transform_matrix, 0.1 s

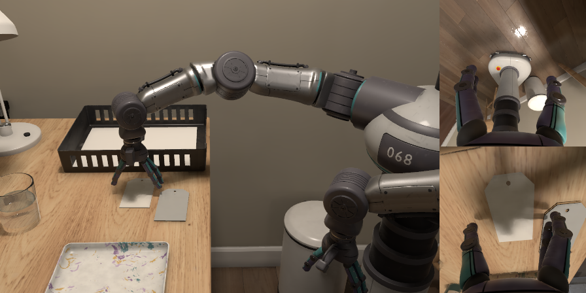R 371 -462 29, 0 1 -100, -67 74 1, 83, tips 0 -51 96, 8 50 97, -8 46 99. L 326 -4 30, 0 0 -100, 0 -100 0, 83, tips 0 50 96, 8 -49 97, -8 -49 97. Camera 807 200 558, -63 -60 -49, -69 72 0
right matrix: -0.742 -0.670 -0.004 0.371 -0.670 0.742 0.006 -0.462 -0.001 0.007 -1.000 0.029; gripper: 0.083; thumb: 0.000 -0.051 0.096; index: 0.008 0.050 0.097; middle: -0.008 0.046 0.099
left matrix: 1.000 0.000 -0.001 0.326 0.000 -1.000 0.000 -0.004 -0.001 0.000 -1.000 0.030; gripper: 0.083; thumb: 0.000 0.050 0.096; index: 0.008 -0.049 0.097; middle: -0.008 -0.049 0.097

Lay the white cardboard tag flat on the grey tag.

right thumb: 0.000 -0.047 0.096; index: 0.008 0.046 0.097; middle: -0.008 0.046 0.097
left matrix: 1.000 0.000 0.000 0.326 0.000 -1.000 0.001 -0.004 0.000 -0.001 -1.000 0.030
